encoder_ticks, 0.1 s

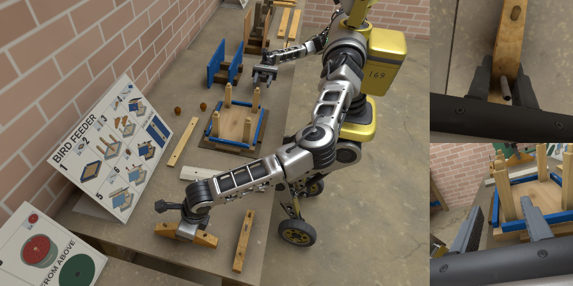R joints 16 42 -45 107 -48 51 -92, 323 -14 109, -9 100 -1, 100 9 0, 48. L joints 37 86 -56 54 -73 60 -31, 351 698 50, 26 3 -97, 12 -99 0, 24. Torso joints 380. Base. Camera 135 1004 794, 26 -64 -72, -93 -37 0
2230,2530,1539,3268,1501,2631,998,48,2472,3029,1412,2660,1216,2732,1693,24,380,0,0,2048

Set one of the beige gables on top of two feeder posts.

2230,2530,1539,3268,1501,2631,998,48,2490,3051,1428,2679,1201,2765,1707,0,380,0,0,2048
